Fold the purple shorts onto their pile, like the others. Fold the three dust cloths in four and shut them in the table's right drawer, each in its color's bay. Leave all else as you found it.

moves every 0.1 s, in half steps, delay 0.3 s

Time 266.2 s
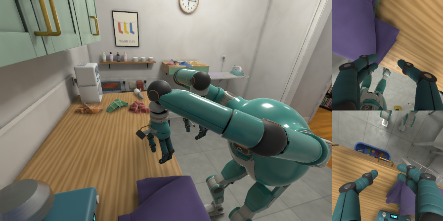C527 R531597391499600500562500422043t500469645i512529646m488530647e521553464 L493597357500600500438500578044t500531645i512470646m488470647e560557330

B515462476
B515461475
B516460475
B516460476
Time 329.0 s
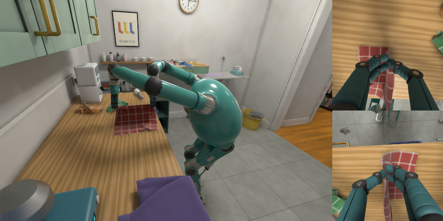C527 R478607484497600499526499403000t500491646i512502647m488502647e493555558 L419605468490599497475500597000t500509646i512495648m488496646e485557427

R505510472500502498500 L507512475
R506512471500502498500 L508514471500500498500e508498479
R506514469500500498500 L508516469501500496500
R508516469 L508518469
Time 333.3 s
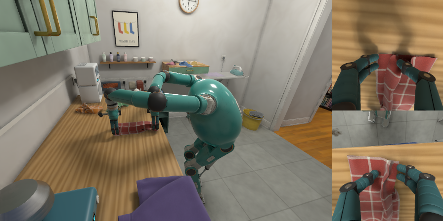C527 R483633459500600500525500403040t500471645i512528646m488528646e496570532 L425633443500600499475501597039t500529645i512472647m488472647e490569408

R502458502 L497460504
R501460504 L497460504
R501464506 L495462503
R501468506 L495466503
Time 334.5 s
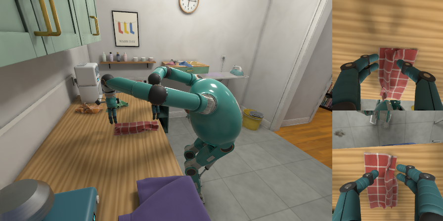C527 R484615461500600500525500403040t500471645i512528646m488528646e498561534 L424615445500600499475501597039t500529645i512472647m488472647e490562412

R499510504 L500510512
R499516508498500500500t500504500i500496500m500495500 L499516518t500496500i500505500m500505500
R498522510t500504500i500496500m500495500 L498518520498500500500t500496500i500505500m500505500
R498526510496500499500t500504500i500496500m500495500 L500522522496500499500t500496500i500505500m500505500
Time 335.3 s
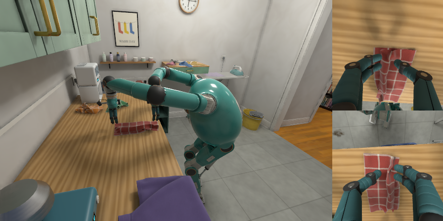C527 R483620463500600499525498403026t500478645i512522646m488520646e496563537 L424619449500600498475502597025t500522645i512480647m488480647e488563414

R501530506t500504500i500496500m500495500 L502532511498498500500t500496500i500505500m500505500
R501528504496500499500t500504500i500496500m500495500 L502530509498498500500t500496500i500505500m500505500
R501526504t500504500i500496500 L503530507498500500500t500496500
R499522504498500500500t500504500i500496500 L503526505498500500500t500496500
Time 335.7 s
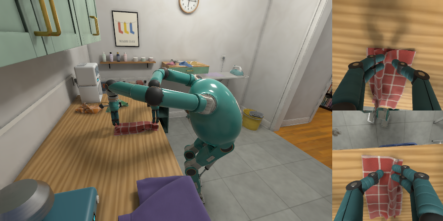C527 R483627464501600496525496403016t500483645i512517646m488514647e494566541 L424626453501600495475505597014t500517645i512486647m488486647e486566416

R500516500i500496500 L502520502t500498499i500503499m500503499
R500510500t500503499i500498499m500497499 L502512500t500500501i500501500m500501500
Rt500500501i500500501m500500501 Lt500499499i500502499m500502499
Rt500502500i500499500m500499500 Lt500494498i500504498m500504498
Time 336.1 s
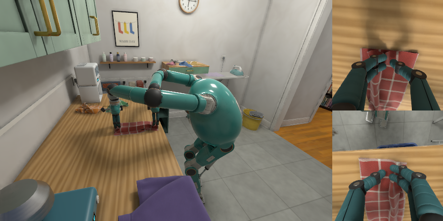C527 R483633465501600494525494403006t500488645i512512646m488510647e492569543 L424633455501600494474506596005t500512645i512491647m488490647e485568417

Rt500505498i500496499m500496499 Lt500499500i500499500m500499500
Rt500499500i500499500m500501500 Lm500498501
Rt500498501
Ri500501501 L498502500
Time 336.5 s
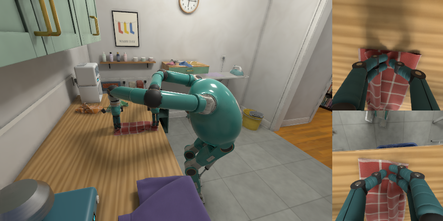C527 R483634465501600494525494403003t500490645i512511647m488509647e492570543 L425634455501600494474506596000t500510644i512493646m488493646e485569417

R500502500
R500504500 L500504500
R500504500 L500504500
R500504500 L500504500
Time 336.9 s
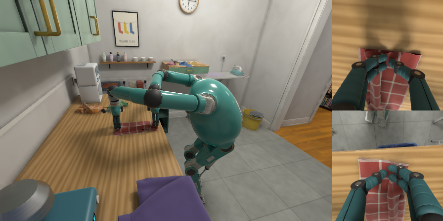C527 R483634465501600494525494403002t500490646i512509646m488509647e492570543 L424634455501600494474506596002t500511645i512491646m488491646e485569417

R500504500 L500504500
hold
R500502498
hold
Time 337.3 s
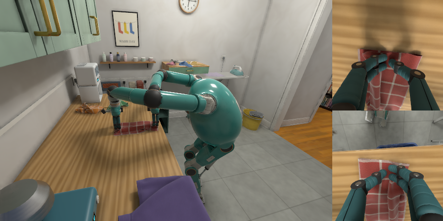C527 R483635465501600494525494403003t500489646i512510647m488509647e492570543 L424635455501600494474506596002t500511645i512491646m488491646e485569417

Lt500500501
Lt500502501i500498500m500498500
R503502494t500490500i500509500m500509500 L501502492t500511501i500490500m500490500
R505502483t500479499i500517500m500518500 L506504481t500523500i500482500m500482500
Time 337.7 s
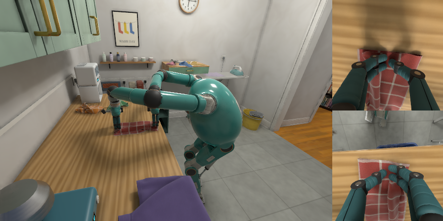C527 R483635465501600494525494403003t500489646i512509647m488509647e492571543 L424635455501600494474506596002t500510645i512491646m488491646e485569417

R506502477t500468498i500524500m500524500 L507504475t500533498i500475500m500475500
R504502476t500470498i500522500m500523500 L507502475t500537497i500476500m500476500
R504502480t500477497i500518499 L506502477t500531497i500484500m500483500
R503502484t500487498i500512499m500509500 L506502479t500521497m500487500
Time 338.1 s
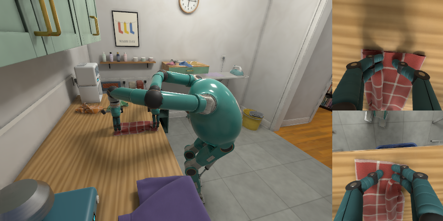C527 R484635462501600494525494403035t500472645i512523647m488523646e493571540 L425635452501600494474506596036t500528645i512475646m488475647e487569414

R502500490498500500500t500497501i500499500m500499500 L503500484t500509499m500495500
R501500496t500514502i500488500m500490499 L501502494t500492503i500504500m500505500
R500502500t500508503i500496501m500498500 Lt500480503i500509499m500511499
Rt500507501 Lt500487503i500499500m500501500
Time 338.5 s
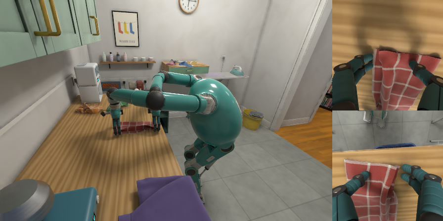C527 R485635459501600494525494404072t500450642i512540646m488538646e494572537 L426635448501600494474506596082t500558642i512460646m488458647e488569411

Rt500502501i500499500m500500501 Lt500492501m500496500
Rt500511499i500491498m500491499 Lt500496500i500503500m500503500
Rt500519497i500485497m500485497 Lt500497500i500498500m500498500
Ri500487497m500487497 Lt500497500i500497500m500497500
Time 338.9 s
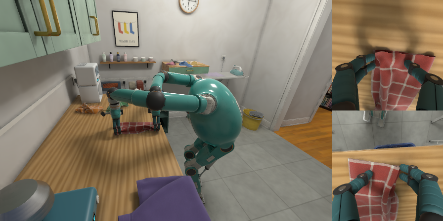C527 R485635459501600493525493404059t500458645i512534647m488535646e494572537 L427635448501600494474506596065t500546645i512463646m488463646e488569411

Rt500509499i500492499m500492499 Lt500497501
Rt500503501i500495501m500495501
Rt500499501i500498501m500498501 Lt500497501
Rt500499501i500499501m500499501
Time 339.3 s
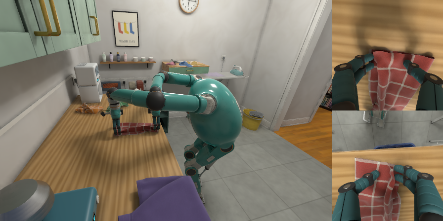C527 R485635459501600493526493404029t500475643i512520644m488521644e494572537 L426635447501600494474506596066t500544645i512460646m488461646e489569411

Rt500499501i500500501 Lt500497500
R500498500t500498502i500501501m500500501 L500502498
R498492500502500500500 L498494498
R498486500502500498500i500500501 L498486498
R500480498502500498500t500501501i500504501m500504501 L498480500t500501500
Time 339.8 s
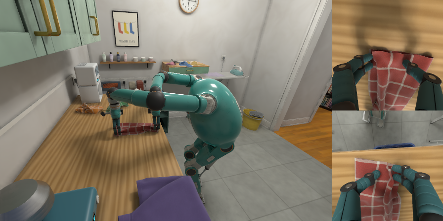C527 R485635459501600493525493404026t500475644i512518646m488519646e494572537 L426635448501600495474506596066t500542646i512459646m488459646e489569411

R500482498t500493500i500514500m500513500 L498482500500502500500
R500504500t500490500i500517500m500516500 L500502500500500500500
Ri500513500 Lt500501500
Rt500495500 L500506500
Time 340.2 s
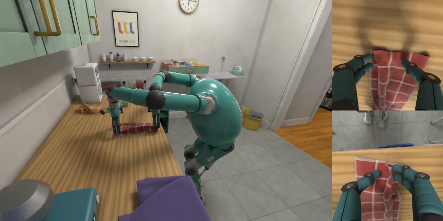C527 R485632459502600495525494403030t500474646i512520647m488521647e494571536 L426632447501600494474506596065t500541646i512459646m488459646e489568411

R500498500
hold
R500498500t500504500i500497500m500497500 L500498500t500497500i500503500m500503500
R500484500t500505500i500495500m500495500 L498486500t500489500i500511500m500511500
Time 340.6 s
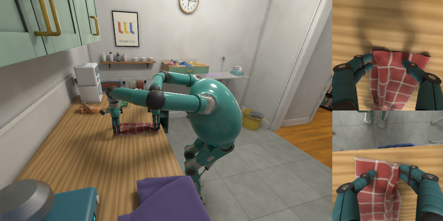C527 R485633459502600495525494403054t500464646i512535647m488535646e494571536 L426633447501600494474506596065t500542646i512459646m488459646e489569411

R498468502t500505500i500495500 L494468501502500500500t500493499i500505500m500505500
R497456506502500500500t500505499i500496499m500496499 L489454504504500501500t500498500
R496448509504500501500t500501500i500498500m500498500 L486446508504500501500t500499500i500501500m500501500
R495444513504500501500 L484444511t500488498i500509499m500509499
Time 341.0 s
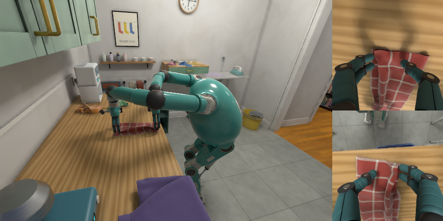C527 R485630459502600495525494403048t500467646i512532647m488532647e494570536 L426631447501600494474506596054t500536646i512465646m488465647e489568411

R493444517504500501500e509466506 L481444515504500501500t500498500i500502500m500502500
R488448520504500501500e508468510 L479450523504500501500t500495500i500504500m500504500
R485452524e506470513 L478454528504502501500t500503501i500500501m500500501
R485460526502500500500e501480515 L478464528
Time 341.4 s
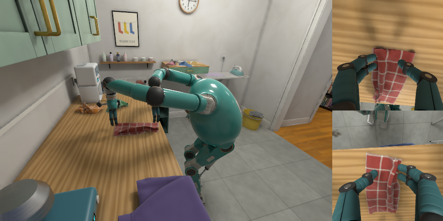C527 R484617462501600497525497403044t500469646i512530647m488530646e496563537 L422617449501600497474503596041t500528645i512470646m488470646e487564416

R485470524 L481470525502500500500
R491484515502500500500 L489484516
R497494506
hold
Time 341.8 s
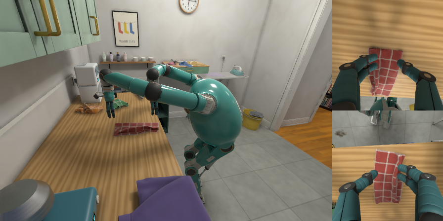C527 R481609466501600499526499403044t500469646i512530647m488530646e497559539 L418609455500600500475501597043t500530645i512470647m488470647e485562422

hold
R501500504500494502500t500504500i500497500m500497500 L509498494500494500500t500497500i500504500m500504500
R503500507500488502500t500505500i500495500m500495500 L519496487500488500500t500496499i500503499m500504499
R504500509498486500500t500501500i500499500m500499500 L528494483500486500500t500487497i500510498m500510498
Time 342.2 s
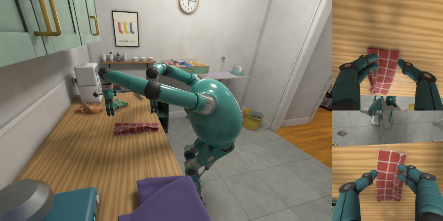C527 R480608468501600500526499403044t500469646i512530647m488530646e497558540 L417608456500600500475500597044t500531645i512470647m488470647e484562426

R504502511498484500500t500507498i500495499m500495499 L532496482502484498500t500497499i500503499m500503499
R506502511498482500500t500502500i500498500m500498500 L537496478502482498500t500490498i500509498m500509498
R506502513498480502500t500506499i500496499m500496499 L541496477501480496500t500504502i500499501m500498501
R506504513498478502500t500499501i500501501m500501501 L543494476501478496500t500504502
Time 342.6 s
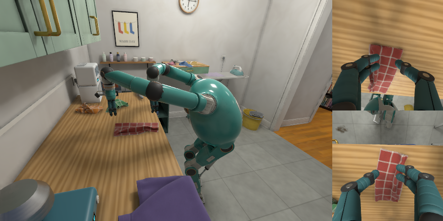C527 R481608469500600499534499406037t500472646i512527647m488527646e496558542 L422607453500600500466500594029t500523644i512476646m488477646e486561421

R505504515498476500500i500500501m500501501 L545496478501476496500e532490459
R505504515498474500500 L549496479503474496500e536488458
R506504513498472502500 L553496479503472496500
R506506513498472502500t500499500e494502519 L554496482501470496500
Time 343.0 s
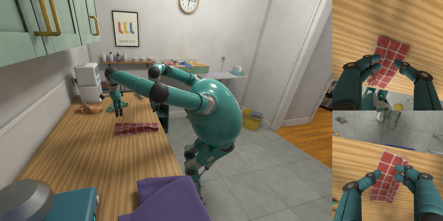C527 R482608472499600497548497413031t500476645i512525647m488524646e494559547 L431606448502600501452500587031t500524645i512477646m488476646e492560411

R506506511498470502500 L554496484501470496500
R506506509496468499500 L555500488503468496500
R505508507496468499500 L556500492503468496500
R505508505496468501500 L557498499503468496500
